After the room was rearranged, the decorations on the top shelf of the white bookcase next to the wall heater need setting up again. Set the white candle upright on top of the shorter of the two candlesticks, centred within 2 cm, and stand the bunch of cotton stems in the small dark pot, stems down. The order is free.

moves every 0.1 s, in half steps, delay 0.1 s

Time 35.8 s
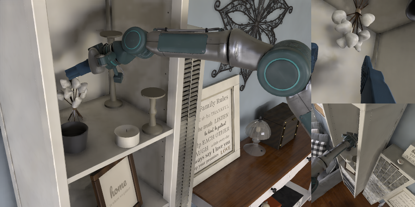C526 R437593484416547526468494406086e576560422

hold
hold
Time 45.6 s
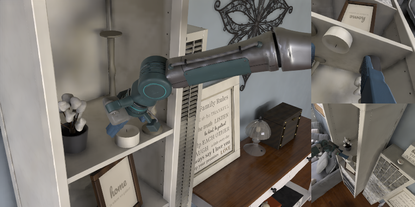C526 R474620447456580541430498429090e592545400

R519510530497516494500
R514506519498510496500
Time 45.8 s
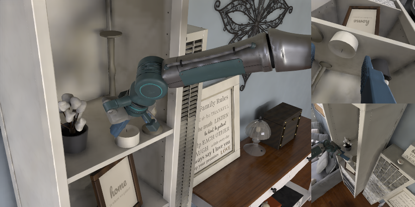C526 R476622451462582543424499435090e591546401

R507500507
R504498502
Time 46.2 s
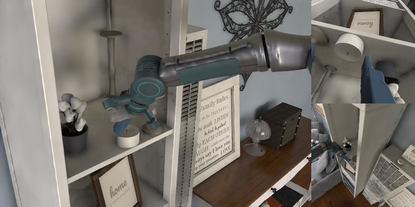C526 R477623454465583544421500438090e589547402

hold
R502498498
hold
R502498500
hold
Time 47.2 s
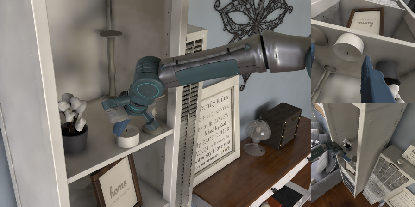C526 R476625455465583544421500438090e589547402

R482536520
R488534519
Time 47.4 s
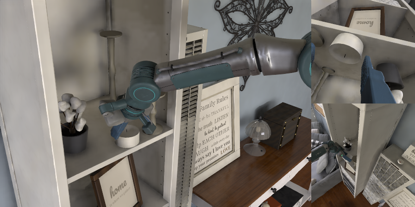C526 R474629457465583544421500438090e586549403

R494526517
R499516510
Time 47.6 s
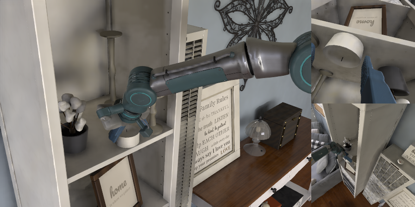C526 R473633460465583544421500438090e583551405

R501508506
hold
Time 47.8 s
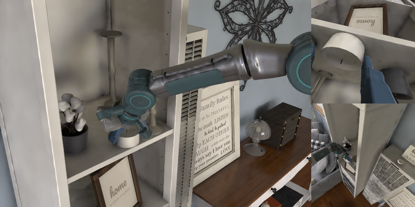C526 R472634461465583544421500438090e582551406

R502500498
R502498498502500500474
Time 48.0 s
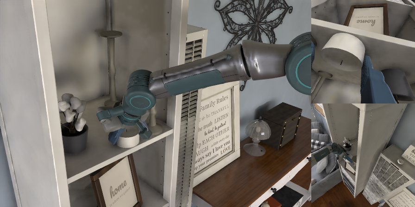C526 R472635461465583544421500438090e582552406

hold
hold
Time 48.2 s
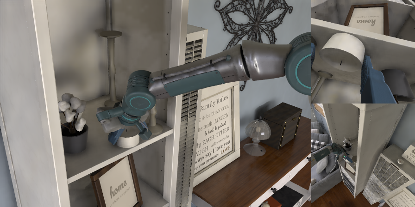C526 R472635461465583544421500438084e582552406

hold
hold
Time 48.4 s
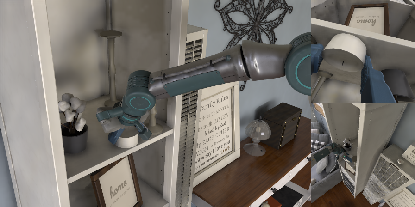C526 R472635461465583545421501438078e581552406

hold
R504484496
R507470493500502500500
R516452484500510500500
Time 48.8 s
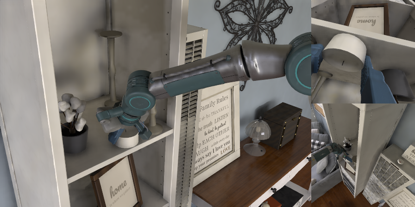C526 R472634461465583545421500438078e582552406

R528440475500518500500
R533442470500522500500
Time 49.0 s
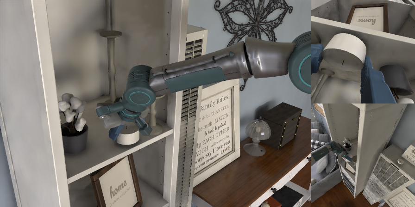C526 R473630460467583545420500440079e583550405

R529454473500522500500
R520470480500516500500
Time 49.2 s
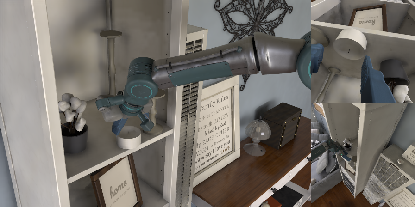C526 R476624457470583548415500447078e586549403

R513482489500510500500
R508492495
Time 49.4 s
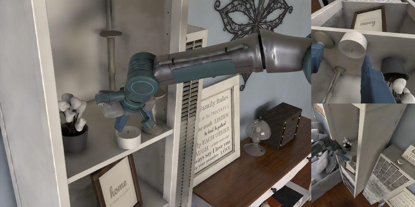C526 R478620455473582550412500453078e587548401

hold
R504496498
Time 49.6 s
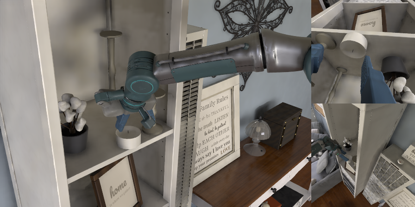C526 R479620454474582550411500454078e587548401

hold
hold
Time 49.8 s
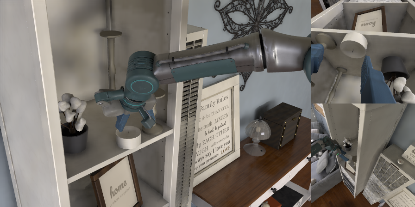C526 R479620454474583550411500454075e587548401

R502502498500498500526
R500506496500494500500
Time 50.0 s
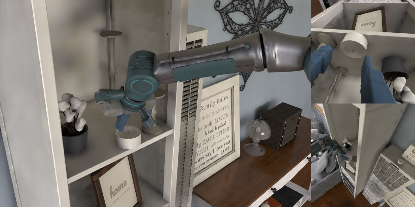C526 R479619454474583550411500454064e587548401

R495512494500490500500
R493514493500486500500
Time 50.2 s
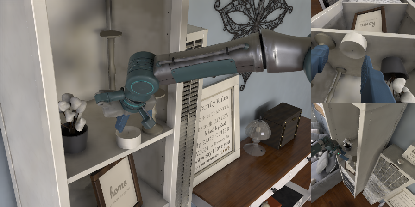C526 R479620454473583550412500453080e587548401

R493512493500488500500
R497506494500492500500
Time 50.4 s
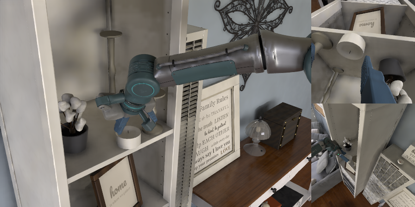C526 R478622454471583548414500448090e587548401

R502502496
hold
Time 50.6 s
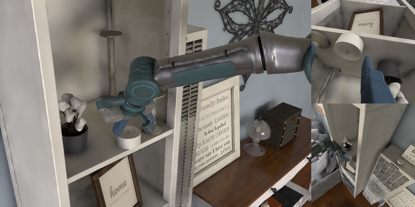C526 R477623453470583547416500446090e587548401

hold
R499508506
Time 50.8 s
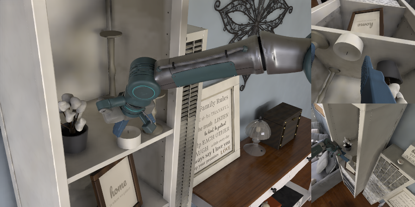C526 R477623453469583547416500445090e587548401

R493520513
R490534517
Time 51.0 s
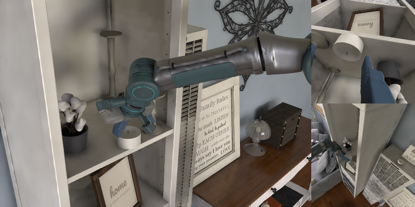C526 R476625454469583547416500445090e587548401

R488540519
R490536519
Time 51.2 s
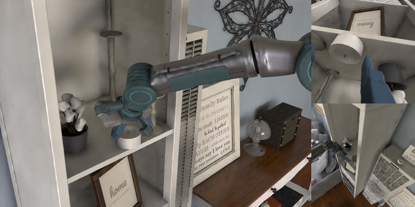C526 R475629456470583547416500446090e584549403

R496528517
R499516512
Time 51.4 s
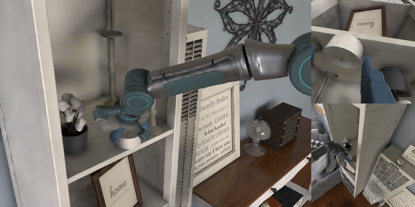C526 R473633458470583547416500445090e582551404

R503508506
R502502502
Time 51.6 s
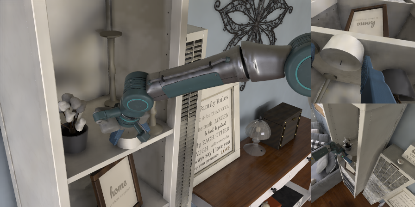C526 R473635460470583547416500445090e581552405

hold
hold
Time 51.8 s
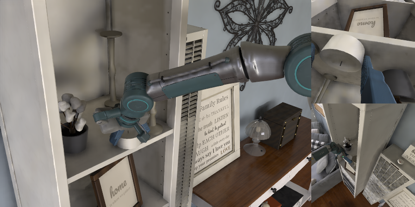C526 R473635460470583547416500445090e581552405

R504496498500500500474
hold
hold
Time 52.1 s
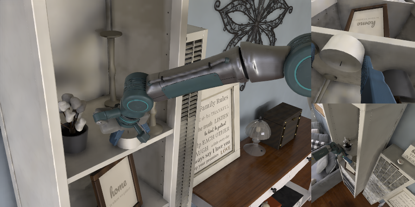C526 R473635460470583547416500445090e581552405

hold
hold
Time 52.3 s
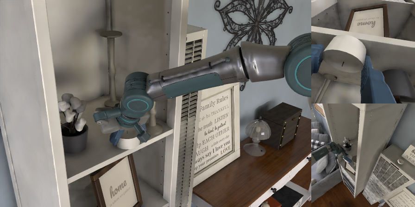C526 R473635460470583547416500445077e581552405

hold
R504486496
R503474494
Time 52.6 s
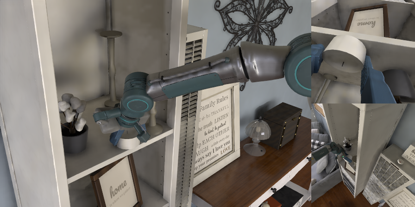C526 R473635460470583547416500445077e581552405

R507454487500506500500
R510442481500512500500
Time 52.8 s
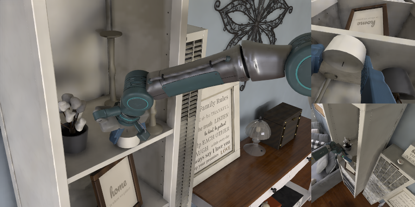C526 R473633460469583547416500445077e581552405

R510438477502516500500
R510448479502516500500
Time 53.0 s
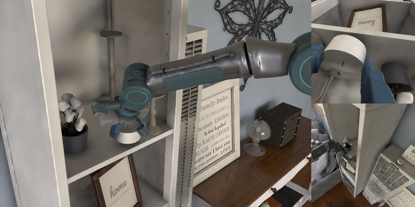C526 R474627458471583548414500449077e582551404

R509464485500514500500
R507478491500508500500
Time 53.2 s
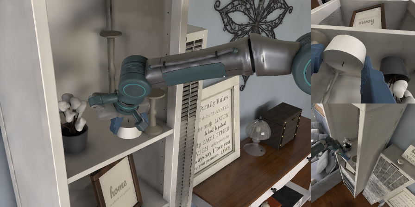C526 R475622456474583550411500454077e583550402

R506488495
hold
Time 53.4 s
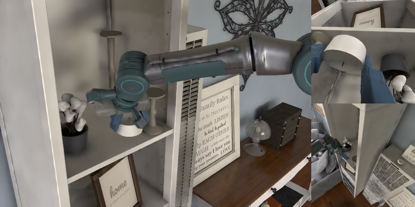C526 R475620455476583551410500457077e583550402

hold
hold
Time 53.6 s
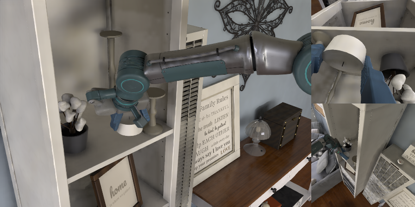C526 R475619455476583551410500457077e583550401

R508488495500506500500
R513474491500510500500
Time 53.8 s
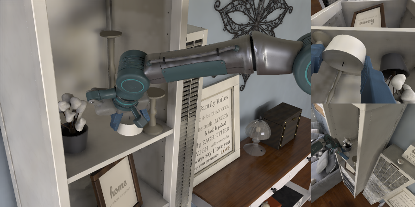C526 R475619455476583551409500458077e583550401

R523452488500518500500
R533436489500526500500
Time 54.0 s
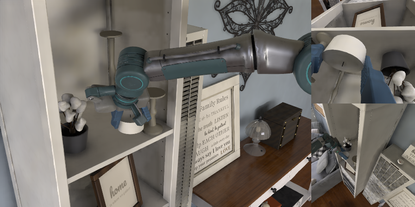C526 R477616454479583552408500462077e583550401

R536424496500532500500
R535420510502536498500
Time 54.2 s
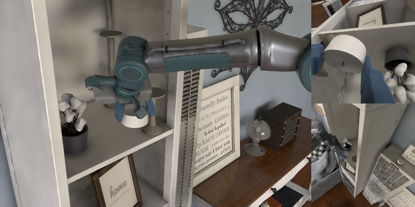C526 R480609453484583554404499472077e584549400

R536424535502538498500
R534436559500538500500
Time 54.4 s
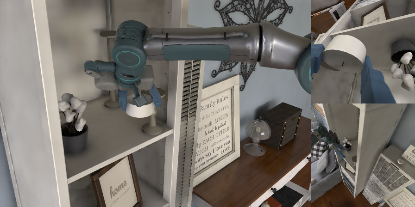C526 R483601455491583556401500485077e583550400

R535456583500538500500
R534478597502536500500
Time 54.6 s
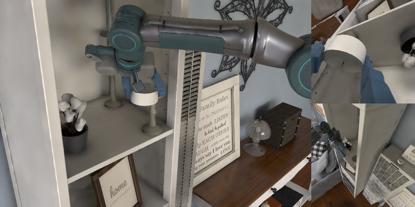C526 R487595462499583556400499499077e581552402

R528498600502532500500
R525510590502528500500
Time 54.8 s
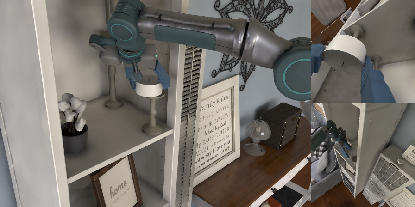C526 R490593473506583555401500512077e577555407

R521518568502522498500
R515520547502516498500
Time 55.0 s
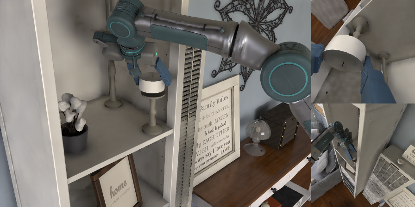C526 R492595482512583554402500521077e573559412

R509520525502510500500
R505520512
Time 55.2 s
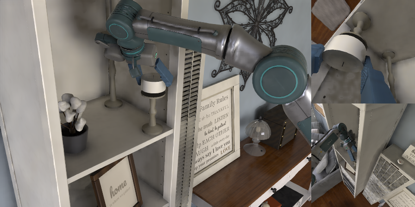C526 R493598487515583554404500526077e571562415

R504514502
R504508498
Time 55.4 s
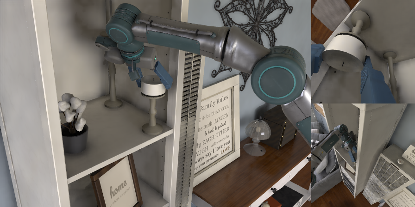C526 R493600488515583554404500527077e570562416

hold
hold
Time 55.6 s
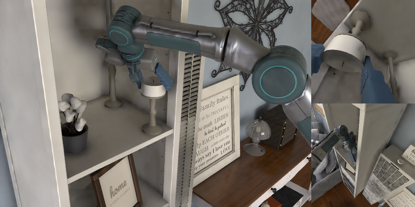C526 R493601488515583554404500527077e571562416

R504498498
hold
R504498498500500500514
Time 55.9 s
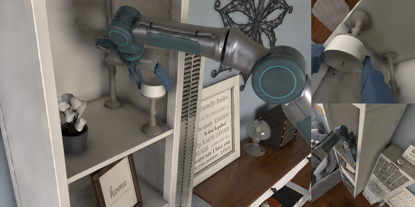C526 R493601488515583554404500527077e571562416

R504498498500500500509
hold
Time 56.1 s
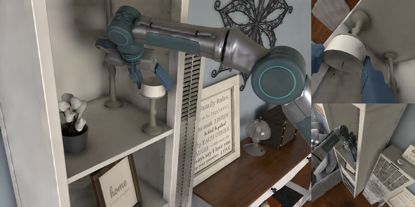C526 R493601488515583554404500527077e570562417

hold
hold
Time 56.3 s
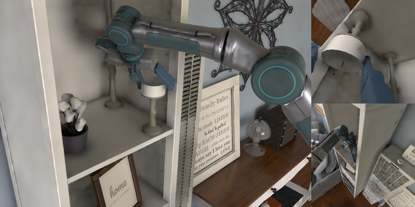C526 R493601488515583554404500527086e570562417

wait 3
R506496495
hold
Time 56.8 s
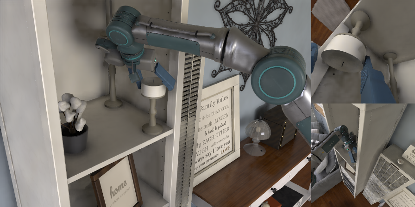C526 R493601488515583554404500527086e570562417

hold
hold
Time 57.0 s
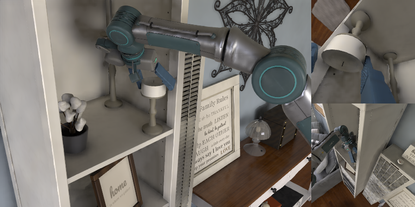C526 R493601488515583554404500527086e571562416

R499490492
R492480485
R491462473
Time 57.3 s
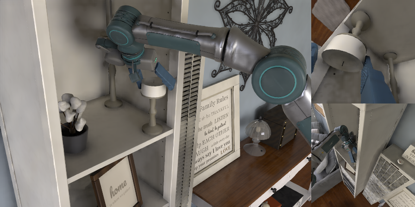C526 R493601488515583554404500527086e570562416

R494448458
R510440443
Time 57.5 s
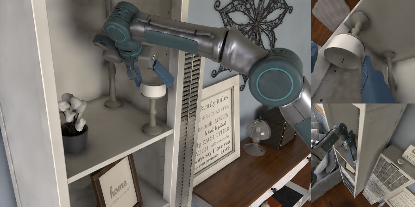C526 R492598486515583554404500527086e569564416

R527440431
R539444426
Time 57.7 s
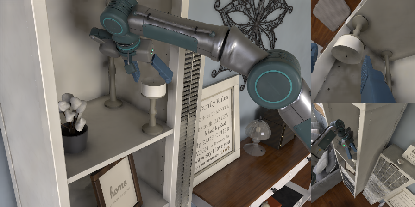C526 R491592480515583554404500527086e568563414

R539450430
R530460441
